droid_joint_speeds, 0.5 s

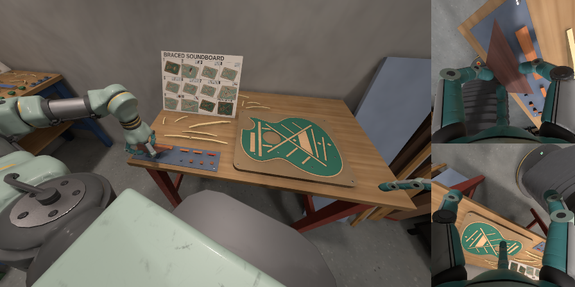R joints 122 66 -98 131 -107 120 94, 331 -299 220, 0 0 -100, -35 94 0, 142, tips 0 -82 147, 71 41 147, -71 41 147. L joints 75 96 -83 131 -125 100 22, 277 448 50, -1 0 -100, 95 30 -1, 41, tips 0 37 135, 19 -16 131, -19 -16 131. Torso joints 355. Base. Head 28 50. Camera 92 37 525, 57 30 -77, 47 -88 0

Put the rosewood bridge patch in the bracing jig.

[0.00, 0.00, 0.00, 0.00, 0.00, 0.00, 0.00, 0.00, 0.000, 0.000, 0.000, 0.000, 0.000, 0.000, 0.000, 0.000, 0.000, 0.18, 0.03, 0.10, 0.03, 0.02, 0.29, -0.14, 0.82, 0.000, 0.000, 0.000, 0.000, 0.000, 0.000, 0.000, 0.000, 0.000, -0.002, 0.000, 0.000, 0.000, 0.00, 0.00]
